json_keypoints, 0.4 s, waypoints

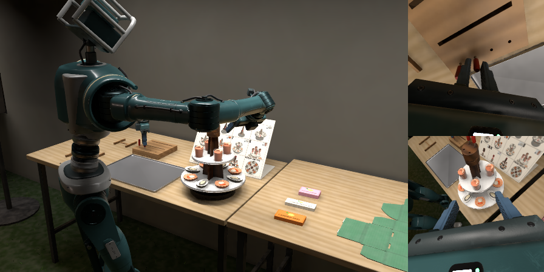R 521 -199 1109, 0 76 -65, 100 0 0, 75. L 373 566 824, -1 -1 -100, -13 -99 1, 21. Base. Camera -198 -1381 1543, 41 85 -32, 90 -44 0
{"right": {"points": [520.7, -291.1, 1186.9, 473.2, -199.3, 1109.6, 568.2, -199.6, 1109.2]}, "left": {"points": [373.5, 567.3, 944.1, 370.1, 546.4, 824.2, 375.3, 586.6, 823.9]}, "base": [0.0, 0.0, 0.000]}

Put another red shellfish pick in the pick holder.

{"left": {"points": [373.3, 567.3, 944.2, 370.1, 548.6, 824.3, 374.8, 584.4, 824.0]}, "base": [0.1, 0.0, -0.001]}
